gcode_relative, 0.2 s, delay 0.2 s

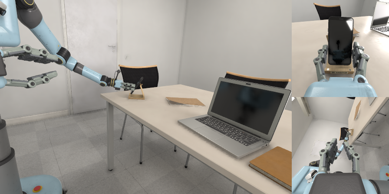R 500 -199 298, 29 96 -3, 20 -9 -98, 20. L 528 628 87, 98 16 -14, 16 -99 1, 71. Camera 757 -522 341, -11 96 -27, 99 13 5

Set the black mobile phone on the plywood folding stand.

T2 G91 G1 X-0.9 Y0.0 Z-4.4 A0.1 B-1.6 C-0.4 S61.9
